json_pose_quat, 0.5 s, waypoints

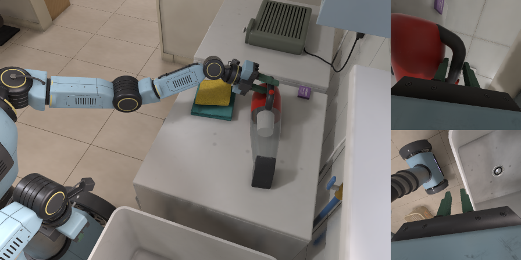R 368 -51 113, -1 0 -100, 99 -14 -1, 22. L 731 585 137, 95 16 -26, 26 4 96, 35. Camera 724 -198 858, -19 58 -79, 94 33 1
{"right": {"position": [0.368, -0.051, 0.113], "rotation": [0.002, -0.755, -0.655, 0.002], "gripper": 0.022}, "left": {"position": [0.731, 0.585, 0.137], "rotation": [0.390, 0.513, 0.608, 0.464], "gripper": 0.035}}

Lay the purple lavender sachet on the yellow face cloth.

{"left": {"position": [0.730, 0.585, 0.138], "rotation": [0.390, 0.512, 0.608, 0.464], "gripper": 0.000}}
